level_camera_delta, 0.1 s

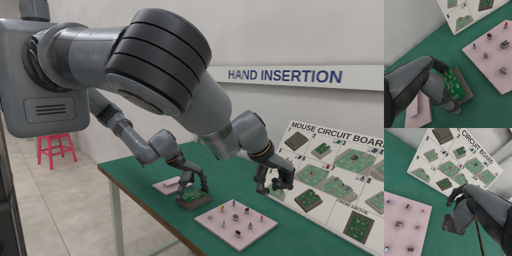R 217 330 607, 0 100 0, 92 0 39, 9, tips 17 28 108, 26 64 109, 6 44 75, -13 40 67. L 1 427 788, 1 99 -10, -76 -6 -65, 96, tips 17 13 122, 29 -106 123, 6 -107 124, -13 -41 66. Base. Camera 460, 0 24 97, 100 0 0

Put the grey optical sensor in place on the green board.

R498502501500495500501t500500500i500500500m500500500r500500500 L500496500t499501500i499500500m500500500r500500500 B500500500
